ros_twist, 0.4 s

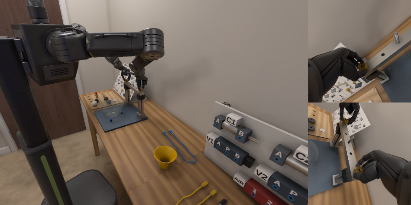R 489 -130 226, -1 -1 -100, 85 53 -2, 15, tips 14 26 104, 19 54 105, 0 53 104, -8 33 49, -18 33 44. L 544 96 226, -1 0 -100, -97 23 1, 14, tips 14 -26 103, 21 -57 106, 4 -50 104, -8 -34 48, -18 -33 44. Base. Camera -139 -853 590, 65 62 -44, 69 -72 2

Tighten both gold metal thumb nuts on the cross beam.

right_twist: {linear: {x: 0.002, y: 0.002, z: 0.004}, angular: {x: -0.01, y: 0.00, z: -1.17}}
right_gripper: {position: 0.000}
right_thumb: {thumb_x: -0.007, thumb_y: -0.006, thumb_z: 0.008}
right_index: {index_x: 0.002, index_y: 0.007, index_z: 0.003}
right_middle: {middle_x: 0.000, middle_y: 0.003, middle_z: 0.001}
right_ring: {ring_x: -0.002, ring_y: 0.004, ring_z: -0.005}
right_little: {little_x: -0.001, little_y: 0.003, little_z: -0.001}
left_twist: {linear: {x: 0.004, y: 0.004, z: 0.002}, angular: {x: 0.01, y: 0.00, z: -1.17}}
left_gripper: {position: 0.000}
left_thumb: {thumb_x: 0.001, thumb_y: -0.035, thumb_z: -0.022}
left_index: {index_x: 0.000, index_y: 0.017, index_z: -0.012}
left_middle: {middle_x: 0.001, middle_y: 0.016, middle_z: -0.008}
left_ring: {ring_x: 0.000, ring_y: 0.000, ring_z: 0.000}
left_little: {little_x: 0.000, little_y: 0.000, little_z: 0.000}
cmd_vel: {linear: {x: 0.000, y: 0.000}, angular: {z: 0.000}}
